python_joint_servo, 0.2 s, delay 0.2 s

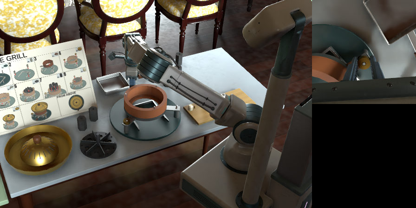R joints -35 61 -62 85 56 69 103, 647 3 70, 0 1 -100, 66 -75 -1, 25. Torso joints 482. Base. Camera -508 1067 1259, 53 -56 -63, -71 -71 3
arm.servo_j([-0.614, 1.062, -1.079, 1.479, 0.979, 1.200, 1.797])
arm.gripper.move(0.025)
torso.move(0.482)
base.move(0.000, 0.000, 0.000)

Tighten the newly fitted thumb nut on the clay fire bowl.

arm.servo_j([-0.635, 1.103, -1.146, 1.476, 1.037, 1.247, 2.222])
arm.gripper.move(0.000)
torso.move(0.480)
